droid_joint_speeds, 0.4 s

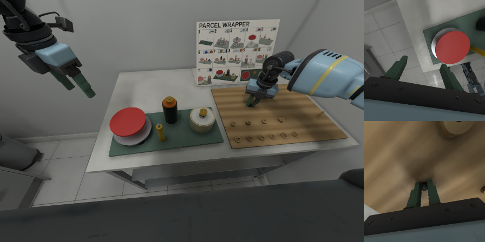R joints 116 51 -97 78 -90 80 -127, 588 -378 20, 0 0 -100, -43 -90 0, 16. L joints 133 50 -85 100 -79 104 -157, 509 274 223, 0 0 -100, -47 -88 0, 76. Torso joints 368. Base. Head -5 54. Camera 200 -6 459, 58 -5 -81, -8 -100 0

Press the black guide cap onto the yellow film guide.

[0.07, 0.02, 0.03, 0.03, 0.02, 0.09, 0.01, 1.00, 0.00, 0.00, 0.00, 0.00, 0.00, 0.00, 0.00, 0.31, 0.000, 0.000, 0.000, 0.000, 0.00, 0.00]
